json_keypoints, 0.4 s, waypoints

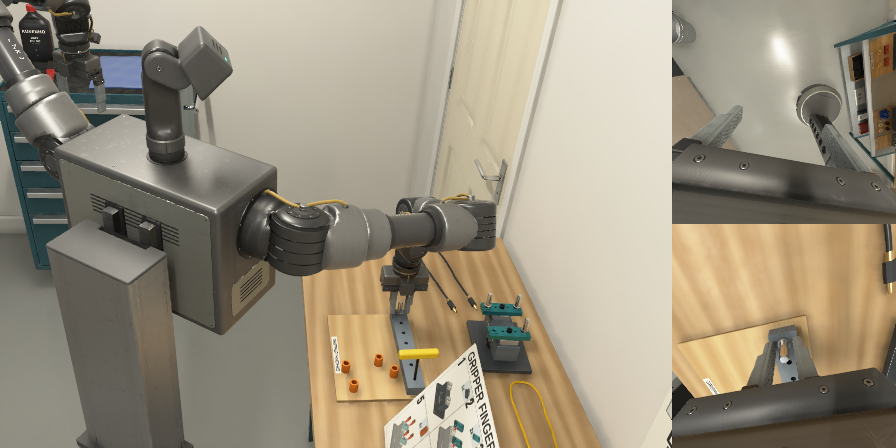R 508 -307 52, 0 0 -100, 56 -83 0, 26. L 346 530 445, 0 0 -100, 0 -100 0, 110. Base. Camera -740 -729 1201, 74 37 -57, 48 -87 6
{"right": {"points": [508.3, -306.6, 172.2, 494.9, -288.2, 52.2, 520.6, -326.0, 52.2]}, "left": {"points": [345.7, 530.3, 565.1, 345.7, 465.2, 445.1, 345.7, 595.2, 445.1]}, "base": [0.0, 0.0, 0.000]}

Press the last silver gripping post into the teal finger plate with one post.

{"right": {"points": [508.4, -306.2, 172.1, 502.2, -298.5, 52.1, 513.5, -315.0, 52.1]}, "left": {"points": [345.7, 530.2, 565.2, 345.7, 465.1, 445.2, 345.7, 595.1, 445.1]}}
